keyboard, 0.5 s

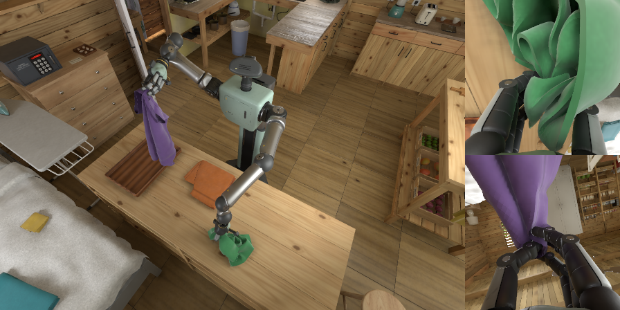R -381 631 838, -33 34 -88, 90 -17 -40, 1, tips 0 -7 144, 23 -7 142, 0 12 149, -23 -8 142. L -42 1261 382, -10 99 -8, -50 -12 -86, 10, tips 0 22 144, 23 -4 146, 0 -6 147, -23 4 144. Base. Camera 1312, 2 80 60, 100 -2 0

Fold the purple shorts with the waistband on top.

R> x1 L> a66 r7 w26 k3 j5 x10
